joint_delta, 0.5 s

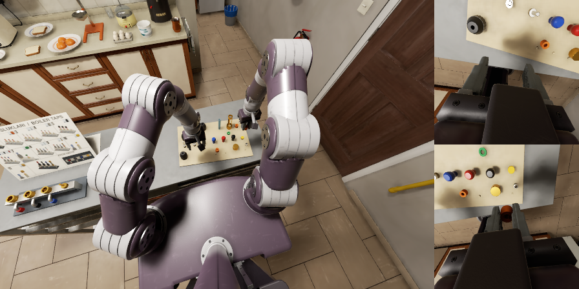R joints 16 26 30 100 1 24 -16, 411 -286 1023, 0 1 -100, 0 -100 -1, 21. L joints -32 40 18 100 -1 22 33, 391 -20 990, 0 0 -100, 0 -100 0, 62. Torso joints 855. Base. Camera 5 -19 1711, 45 -12 -89, -27 -96 0

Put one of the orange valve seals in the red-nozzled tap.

R602492506512487492411497 L478524493471502512519500 B500500500
